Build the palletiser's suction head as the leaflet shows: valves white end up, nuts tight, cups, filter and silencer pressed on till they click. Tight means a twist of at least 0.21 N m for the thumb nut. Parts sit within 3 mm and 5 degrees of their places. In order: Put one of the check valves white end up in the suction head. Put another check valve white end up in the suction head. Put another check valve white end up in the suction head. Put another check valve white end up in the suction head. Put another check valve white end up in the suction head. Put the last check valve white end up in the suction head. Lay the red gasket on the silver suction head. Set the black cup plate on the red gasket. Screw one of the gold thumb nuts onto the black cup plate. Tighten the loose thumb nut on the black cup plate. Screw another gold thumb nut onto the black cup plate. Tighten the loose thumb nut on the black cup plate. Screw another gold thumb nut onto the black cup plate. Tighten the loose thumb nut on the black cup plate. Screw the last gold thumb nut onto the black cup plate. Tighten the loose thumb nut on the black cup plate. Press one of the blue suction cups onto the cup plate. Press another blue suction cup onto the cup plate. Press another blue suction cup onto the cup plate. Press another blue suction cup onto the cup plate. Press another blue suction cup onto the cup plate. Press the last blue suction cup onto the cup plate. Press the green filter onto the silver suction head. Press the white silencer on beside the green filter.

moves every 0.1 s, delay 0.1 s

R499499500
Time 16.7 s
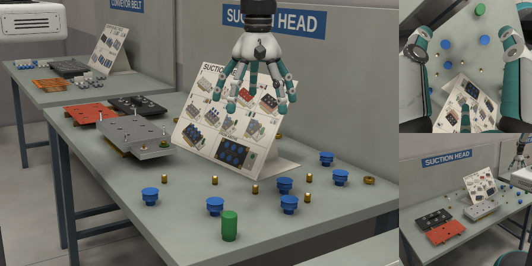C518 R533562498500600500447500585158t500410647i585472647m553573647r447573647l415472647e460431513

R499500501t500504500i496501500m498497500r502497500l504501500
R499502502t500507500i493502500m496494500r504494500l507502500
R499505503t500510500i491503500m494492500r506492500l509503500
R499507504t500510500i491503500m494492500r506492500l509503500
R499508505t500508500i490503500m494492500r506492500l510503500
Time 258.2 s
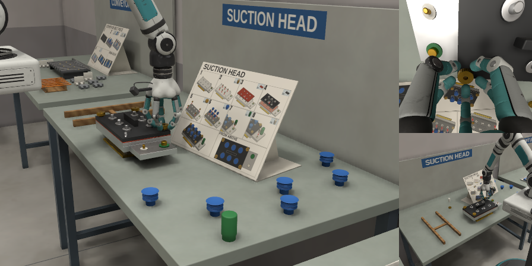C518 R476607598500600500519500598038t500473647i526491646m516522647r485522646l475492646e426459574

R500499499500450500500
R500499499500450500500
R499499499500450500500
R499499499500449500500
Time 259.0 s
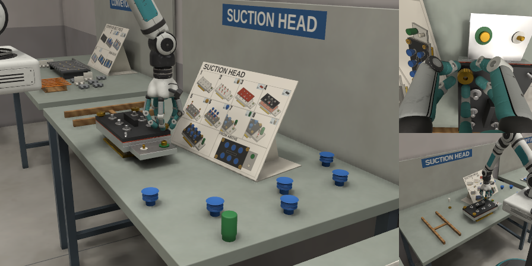C518 R476607598500600500405500531038t500473647i526491646m516522647r485522646l475492646e426459574

R500499499500455499500
R500499499500473499500
hold
hold
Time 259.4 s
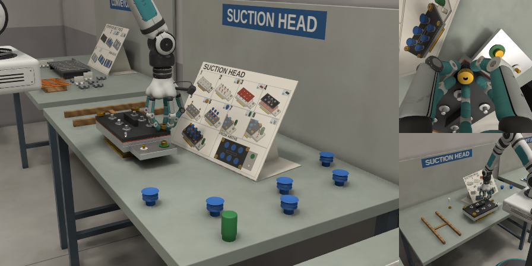C518 R476607598500600500402500479038t500473647i526491646m516522647r485522646l475492646e426459574

Rr499500500
R499500499500501500500t500504500i497501500m498497500r501497500l503501500
R499500499500502500500t500505500i496502500m497496500r502497500l504502500
R500499499500503500500t500505500i496502500m497496500r502497500l505502500
R500499499500503500500t500505500i496502500m497496500r503497500l505502500
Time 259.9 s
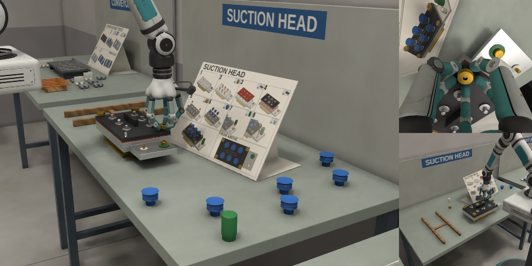C518 R476607598500600500402500480033t500476647i524492646m515520647r485520646l476492647e426459574

R499499499500503500500t500505500i496501500m497496500r503497500l505501500
R499499499500506500500t500501500i496501500m499500500r503497500l501500500
R499499499500522500500t500500499i498501500r499500500
R499500499500541500500t500505498i496502498m495495497r502496498l506502497
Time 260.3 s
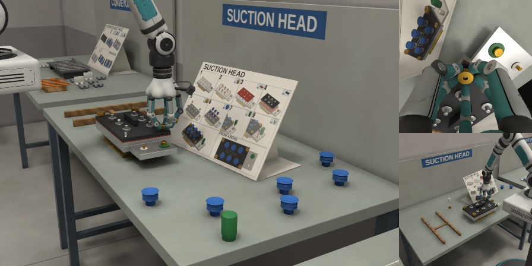C518 R476607598500600500401500487027t500479648i520493647m513517648r488518647l479494647e426458574

R499500499501549500500t500509496i492503495m493491495r505493496l511503495
R500499499501550500500t500511495i488505493m491488493r507490494l515504493
R500499499500550500500l514503493
R499499499500550500500
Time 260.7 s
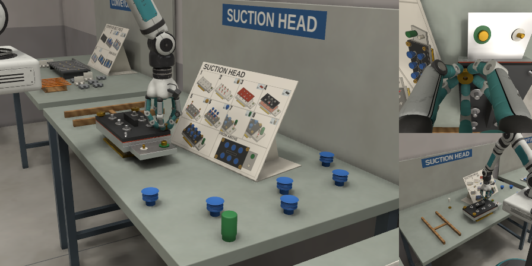C518 R476607598500600500415500552025t500480647i519493646m512517647r488517646l480495647e426459573

R499499499500550500500i490504494
R500499499500550500500
R500499499500550500500
R499499499501550500500
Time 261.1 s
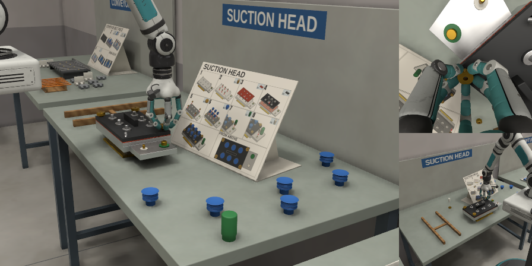C518 R476607598500600500475500597025t500480647i519494646m512517647r488517646l480495647e426459574

R499499499501550500500
R500499499500551500500i490505495r505490495l514501494
R500499499500551500500
R500499499500550500500
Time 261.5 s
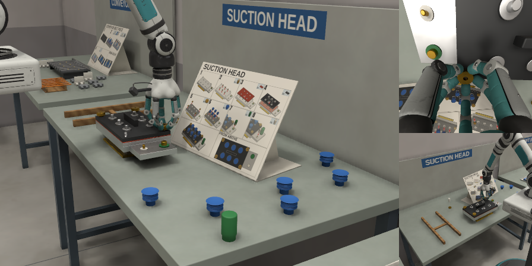C518 R476607598500600500550500587025t500480647i519494646m512517647r488517646l481495647e426459574

R500499499500550500500
R500499499501550500500
R500499499501550500500
R500499499500550500500
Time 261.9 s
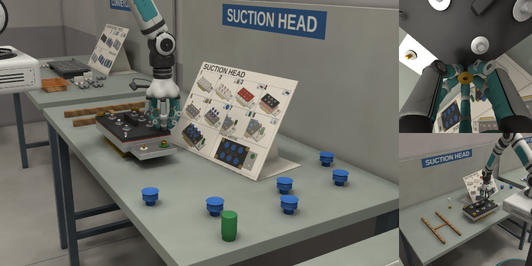C518 R476607598500600500596500528025t500480647i519494646m512517647r488516646l481494647e426459574

R499499499500550500500
R499499499501550500500
R500499499501550500500
R500499499500550500500
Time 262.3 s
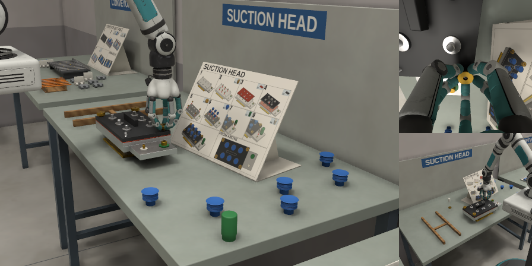C518 R476607598500600500588500453025t500480647i519494646m512517647r488516646l481494647e426459574

R499499499500550500500
R499499499500551500500
R499499499500551500500
R499499499500550500500m493488494r506491495l514502493
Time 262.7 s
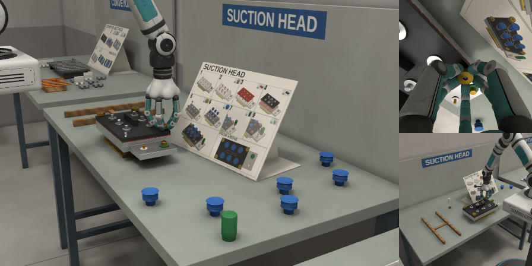C518 R476607598500600500530500405025t500480647i519494646m512517647r488516646l481494647e426459574

R499499499500550500500
R499499499500550500500
R499499499500550499500
R499499499500545499500
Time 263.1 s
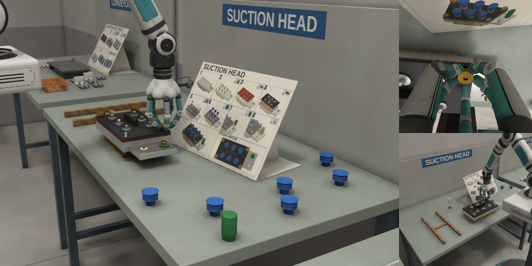C518 R476607598500600500447500415025t500480647i519494646m513516647r488517646l481494647e426459574

R499499499500527500500
hold
hold
Rt500509496m492489493r506492495l513501493
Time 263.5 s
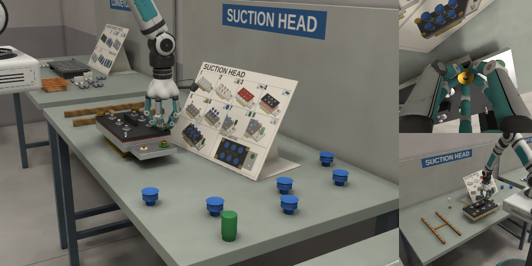C518 R476607598500600500422500437025t500480647i519494646m513516647r488516646l481494647e426459574

R500499499500499500500t500504498i495502498m496495497r503496498l507501497
R500499499500498500500t500500499i500500501m500500501r499500500l500500501
R499499499500497500500t500499500i501500500m501500500l499500500
R499499499500494500500m501500500r500501500
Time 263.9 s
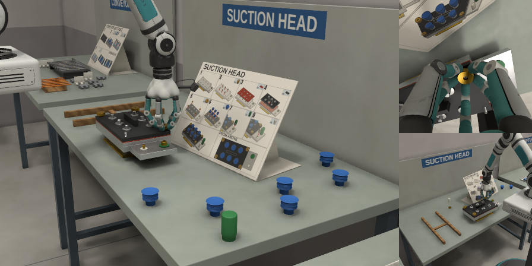C518 R476607598500600500424500435027t500478647i520493647m513517648r487517646l479494648e426459574

R500500499500477500500t500499500i501500499m501501499r500501500l499500499
R500500499500459500500i501500499r499502499
R499499499500451500500t500495499i505498499m503505499r497505499l494498499
R499499499500450500500i505498500r497505500
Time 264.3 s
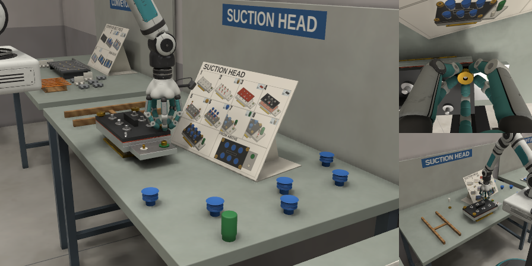C518 R476607598500600500458500409030t500477647i522493646m514518647r487519646l478493647e426459574

R500499499501450500500m502503500r498503501l496498500
R500499499501450500500t500499500i501499501r499500501
R500499499500449500500
R499499499500449500500
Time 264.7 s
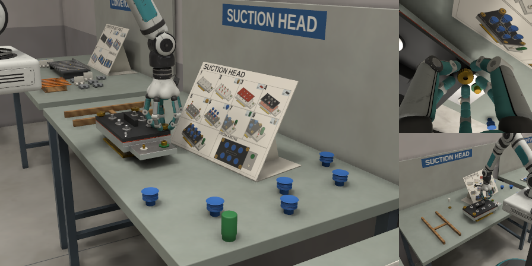C518 R476607598500600500533500406039t500473646i526491646m516522647r484522647l474491646e426459574

R499499499500450500500m499500500l501500500
R500499499500450500500
R500499499500450500500
R500499499500450500500
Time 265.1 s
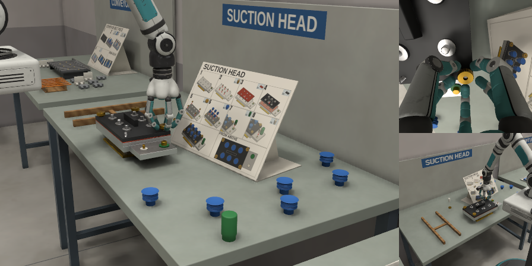C518 R476607598500600500590500456038t500473646i526491647m516522647r484522647l474491647e426459574

R499499499500450500500
R499499499500450500500
R500500499500449500500
R500500499500449500500
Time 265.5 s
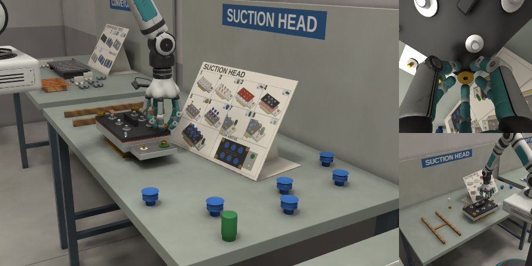C518 R476607598500600500595500531038t500473646i526491647m516522647r484522647l475491646e426459574

R499499499500450500500
R499499499500450500500
R500499499500450500500
R500499499500450500500
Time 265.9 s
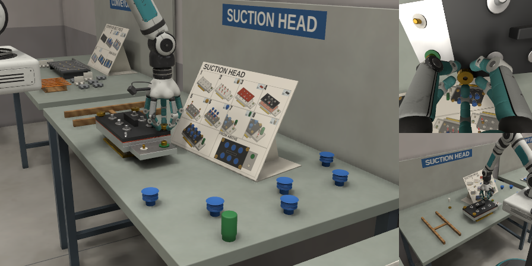C518 R476607598500600500546500589038t500473646i526491647m516522647r484522647l475491646e426459574

R500499499500450500500
R499499499500450500500
R499499499500449500500
R499499499500449500500
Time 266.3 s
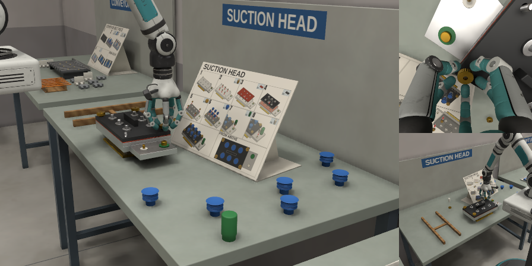C518 R476607598500600500471500596038t500473646i526491647m516522647r484522647l475491646e426459574

R500499499500450499500
R500499499500450500500
R499499499500450500500
R499500499500450500500
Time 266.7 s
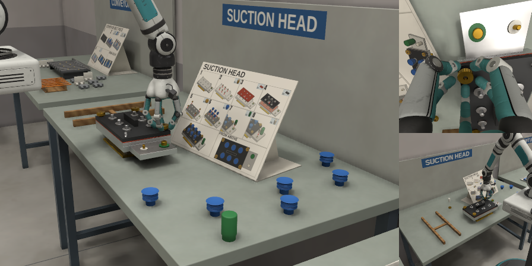C518 R476607598500600500412500548038t500473646i526491647m516522647r484522647l475491646e426459574

R500500499500450500500
R500499499500454500500
R499499499501473500500
R499499499
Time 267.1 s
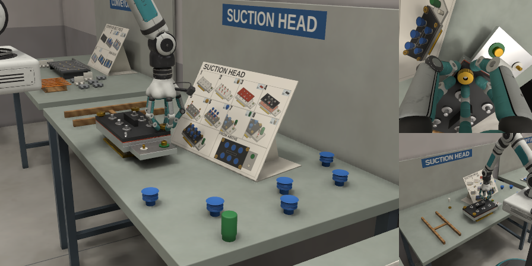C518 R476607598500600500402500481038t500473646i526491647m516522647r484522647l475491646e426459574

R500499499500499500500
R500499499
hold
R499499499500501500500t500502500i498501500m499498500r502498500l502501500
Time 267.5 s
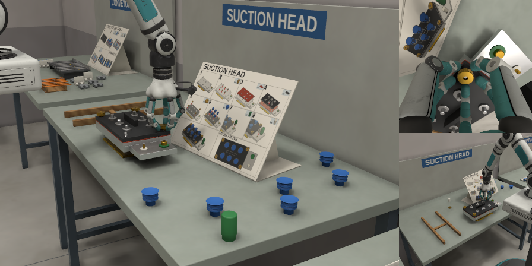C518 R476607598500600500403500478038t500473646i526491647m516522647r484522647l475491646e426459574

R499499499500502500500t500505500i495502500m497496500r503496500l504502500
R500499499500502500500m497496500r503496500l504502500
R500499499500502500500t500505500i495502500m497496500r503496500l505502500
R499500499500503500500t500505500i495502500m497495500r503496500l505501500
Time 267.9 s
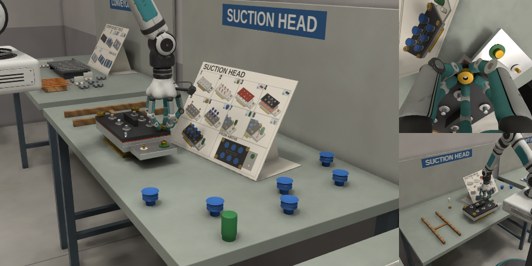C518 R476607598500600500402500481028t500478647i521493647m513518647r487518647l479493647e426459574

R499500499500503500500t500503500i495502500m499499500r504496500l505501500
R499499499500507500500t500502499i496502498m497497498r503497498l503501498
R499500499501525500500t500505497i492503495m494493495r505493495l508502495
R499500499501542500500t500509495i487505492m491489493r507489493l512503493
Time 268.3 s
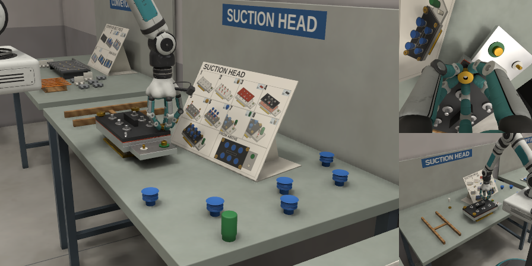C518 R476607598500600500400500492026t500479647i520493648m513517647r488517647l480494647e426459574

R500499499500549500500
R500499499500550500500m492490494
R500499499500550500500i489505494m493490494
R500499499500550500500
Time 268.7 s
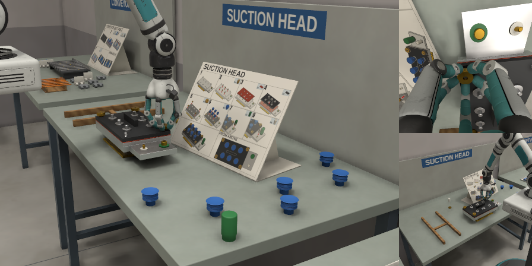C518 R476607598500600500421500561025t500480646i519493647m512517647r488516647l480494646e426459574

R499499499500551500500
R499499499500551500500
R500499499500550500500
R500499499500550500500
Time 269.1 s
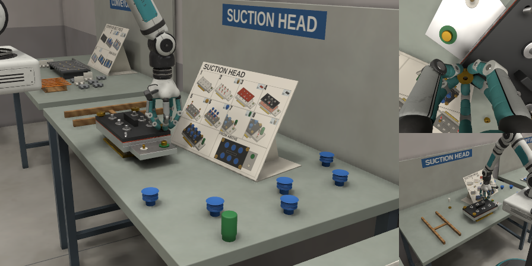C518 R476607598500600500486500599025t500480646i519493647m512516647r488516647l480494646e426459574

R499499499500550500500
R499499499500550500500
R499499499500550500500
R499499499500550500500
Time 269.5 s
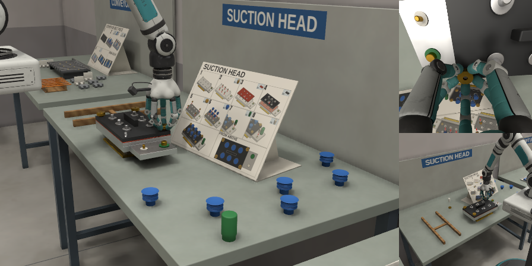C518 R476607598500600500567500575025t500480646i519493647m512516647r488516647l480494646e426459574

R499499499501551500500
R499499499501551500500
R499499499500550500500
R499499499500550500500
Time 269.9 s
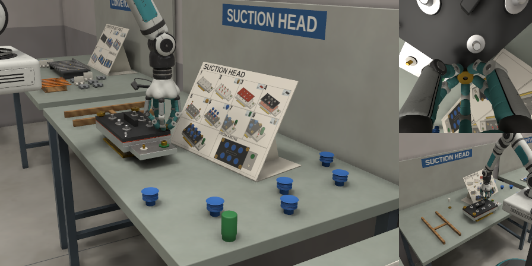C518 R476607598500600500599500516025t500480646i519493647m512517647r488516647l480494646e426459574

R499499499500550500500
R499499499500550500500
R499499499500550500500
R499499499501550500500r506489494l512501495
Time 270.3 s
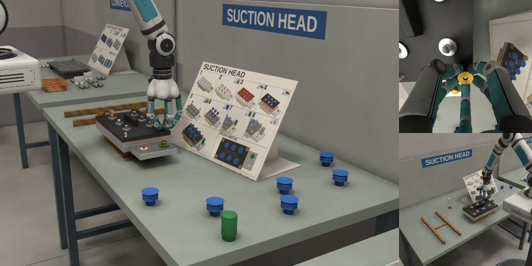C518 R476607598500600500582500443025t500480646i519493647m512517647r488516647l480494646e426459574

R499499499501551500500
R500499499500551500500
R500499499500550500500
R499499499500550500500
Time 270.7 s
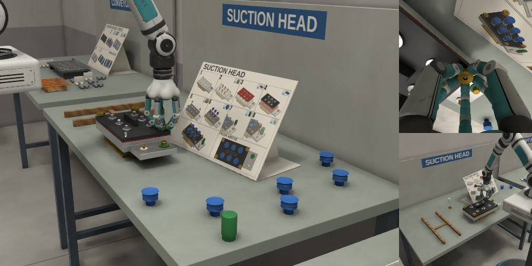C518 R476607598500600500519500402025t500480646i519493647m512517647r488516647l481493647e426459574

R499499499500550500500
R499499499500550500500
R499499499500550500500
R500499499500544500500
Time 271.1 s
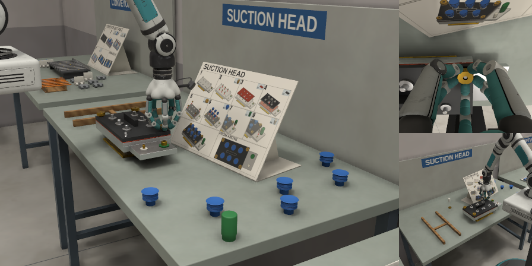C518 R476607598500600500445500416024t500479646i519493647m512516647r488516647l481493647e426459574

R500499499500525500500
hold
hold
R499499499500499499500t500507496i490505494m494491495r506491494l511502494
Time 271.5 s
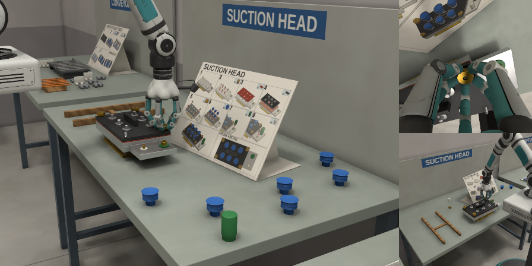C518 R476607598500600500422500437024t500479646i519493647m512516646r488516647l481493647e426459574

R499499499500498499500t500503499i495502498m497496498r503496498l505501498
R500499499500497500500t500500501i500499500m501500500r500501500l499500500
R500499499500494500500t500499500
R500499499500477500500i501500500m501501500r500501500
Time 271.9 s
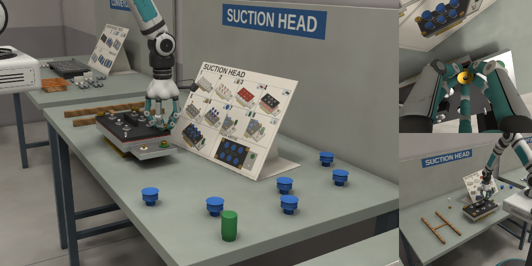C518 R476607598500600500424500434027t500478647i520493647m512518647r487517647l479493647e426459574

R499499499500459500500t500499499l499500500
R499500499500451500500t500498500i502499500m501502500r499501500l498499500
R499499499500450500500t500495500i505498500m503504500r497504500l495498500
R500499499500450500500t500496500l496499500
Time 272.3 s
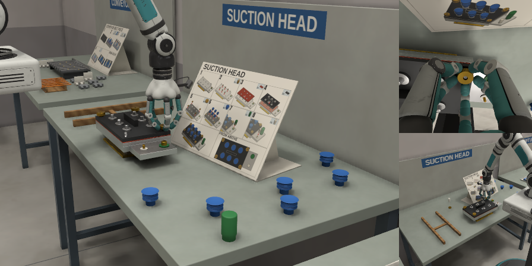C518 R476607598500600500485500401032t500475647i522492647m514519647r486518647l477492647e426459574

R500499499500450500500r498503500
R500499499500450500500
R499499499500449500500
R499499499500449500500
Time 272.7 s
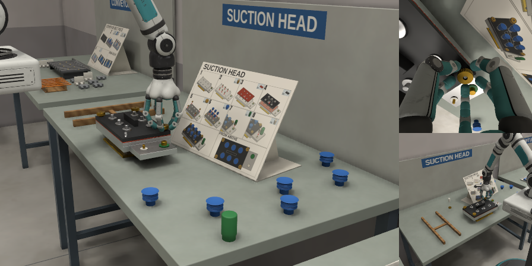C518 R476607598500600500550500414038t500473646i526491647m516522647r484521647l474492647e426459574

R500500499500450500500
R500500499500450500500
R499499499500450500500
R499499499500450500500
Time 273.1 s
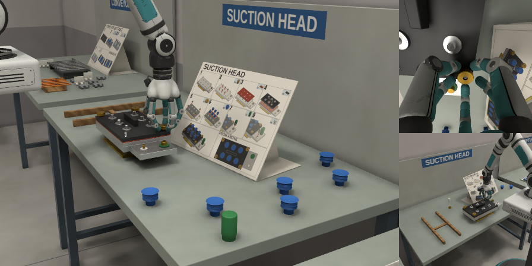C518 R476607598500600500599500483038t500473646i526491647m516522647r484521647l474492647e426459574

R500499499500450500500
R500499499500450500500
R499499499500449500500
R499499499500449500500
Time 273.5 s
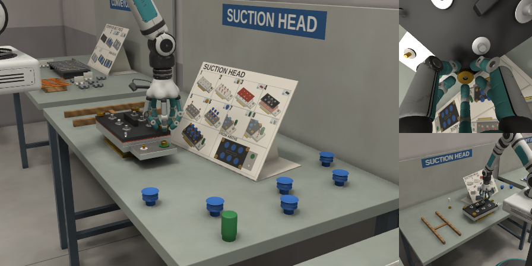C518 R476607598500600500588500548038t500473646i526491647m516522647r484521647l474492647e426459574

R500499499500450500500
R500499499500450500500
R499500499500450500500
R499499499500450500500
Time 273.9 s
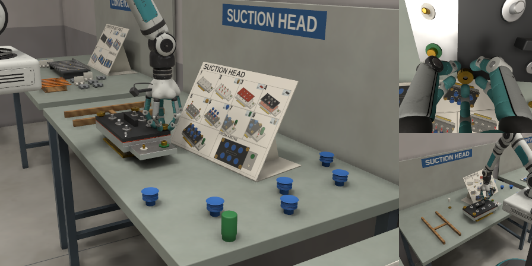C518 R476607598500600500529500596038t500473646i526491647m516522647r484521647l474492647e426459574

R500499499500449499500
R500499499500449499500
R499499499500450500500
R499499499500450500500
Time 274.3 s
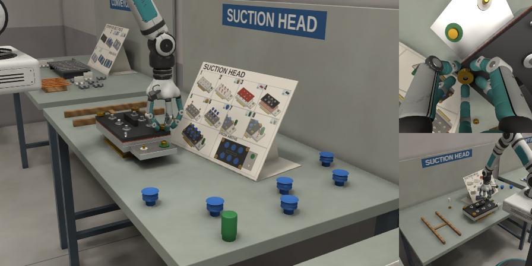C518 R476607598500600500445500584038t500473646i526491647m516522647r484521647l474492647e426459574

R500499499500450500500
R500499499500450500500
R500500499500450500500
R499500499500450499500
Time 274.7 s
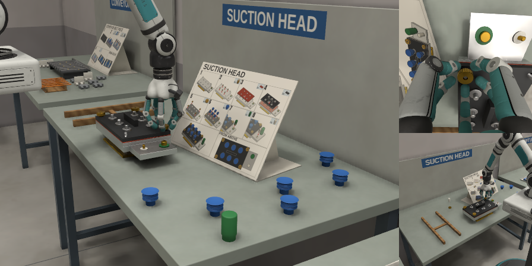C518 R476607598500600500405500531038t500473646i526491647m516522647r484521647l474492647e426459574

R499499499500454499500
R499498499500473500500
R500499499
hold
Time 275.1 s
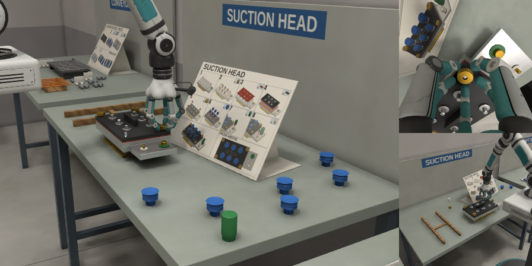C518 R476607598500600500402500478038t500473646i526491647m516522647r484521647l474492647e426459574

hold
R499499499t500502500i497501499m498498499r502498499l503501499
R499499499500502500500t500505500i494502499m497495499r504495499l505502499
R499499499500503500500m497496500r504496500l505502500
R500499499500503500500t500505500i495502500m498496500r503496500l504501500
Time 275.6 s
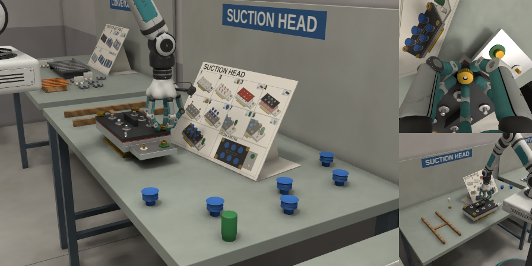C518 R476607598500600500402500480034t500475647i524492647m515520646r485520646l477492646e426459574

R500499499500503500500t500505500i496502500m497496500r503496500l504501500
R499499499500506500500t500501500i495502500m497496500r501499500l501500500
R499500499501523500500t500508496i489504494m493491494r508490494l512504494
R500500499501542500500t500515491i479507486m487482486r514481486l522507486
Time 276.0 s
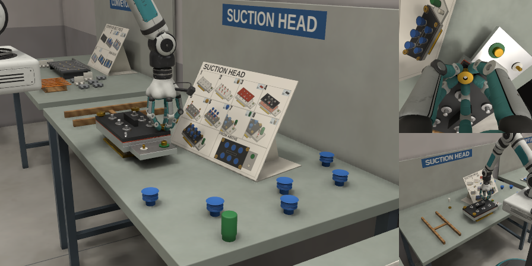C518 R476607598500600500401500486027t500479647i520493647m513517647r488517648l479493647e426459574

R500500499500550500500t500519489i475509483m485479483r515478483l526508483
R500499499500551500500t500521487i472510480m483477480r517475479l529508480
R500499499500551500500t500521487i472511479m482476480r517474479l530507480
R500498499500552500500
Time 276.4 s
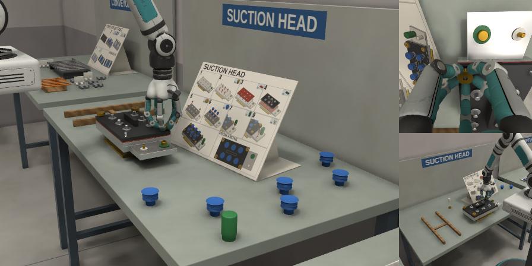C518 R476608598500600500416500554023t500480646i518493646m511516646r489516646l481495646e426459574

R500498499500552500500m483476480l530506480
R500499499500551500500
R500498499500551500500
R500498499500552500500
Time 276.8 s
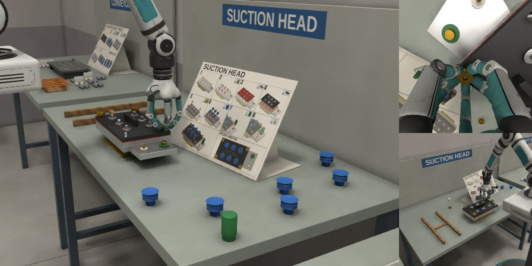C518 R476608598500600500479500598023t500480646i518493646m511516646r489516646l481495646e426459574

R500498499500552500500
R500498499500551500500
R499498499500551500500
R499498498501552500500
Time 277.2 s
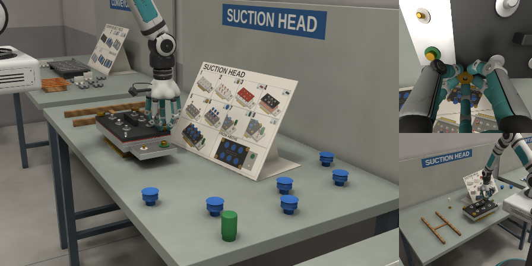C518 R476608598500600500554500584023t500480646i518493646m511516646r489516646l481495646e426459574

R499498498501552500500
R499498499500551500500
R499498499500551500500i472512479l530505480
R499498499500552500500
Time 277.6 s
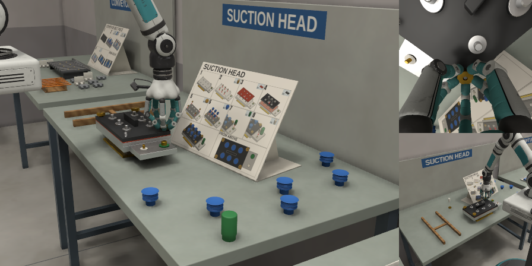C518 R476608598500600500599500511023t500480646i518493646m511516646r489516646l481495646e426459574

R499498499500548500500
R499498499500535500500
R499498499500524500500
R499498499500519500500i472513479r516473479l530504480
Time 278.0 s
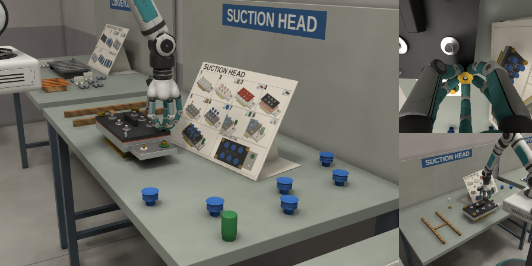C518 R476608598500600500587500451023t500480646i518493646m512515646r490516646l481495646e426459574

R499498499500517500500
R499498499501517500500
R499498499501517500500
R499498499500513500500i473515478m481477480r513472479l530503480
